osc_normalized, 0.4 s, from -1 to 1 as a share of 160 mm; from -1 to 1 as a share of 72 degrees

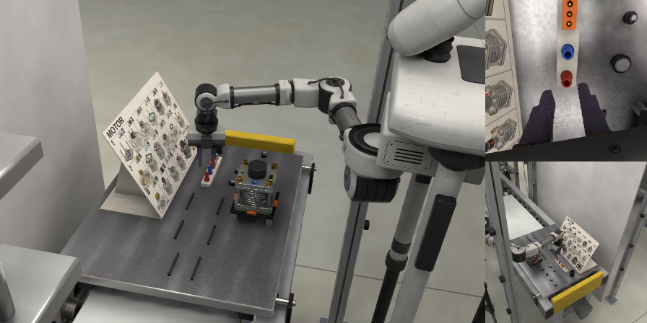R 723 -249 81, 0 0 -100, -94 -34 0, 28. Base. Camera 281 991 965, 21 -80 -56, -96 -28 3

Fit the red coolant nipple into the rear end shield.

[-0.003, -0.003, -0.233, 0.000, 0.000, 0.000, 0.50, 0.000, 0.000, 0.000]
